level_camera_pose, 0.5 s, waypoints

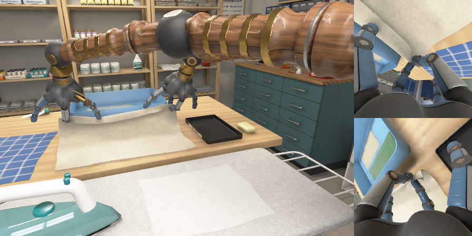R -31 317 1009, -31 82 48, 22 56 -80, 1, tips 0 -13 178, 115 0 177, -2 7 174, -116 0 177. L -436 318 876, -23 89 39, 26 44 -86, 1, tips 0 10 177, 116 1 176, -3 -10 176, -116 0 177. Camera 424, -1 35 94, 100 2 0
R492579502469582548522556420001t500500500i500500500m500500500r500500500 L391579469477589539526544414001t500500500i500500500m500500500r500500500

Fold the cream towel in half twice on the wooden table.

R494579500471584546523553418000t500520487m501478485 L392579467478591536527541413000t500482488i499500500m503526481r501500500
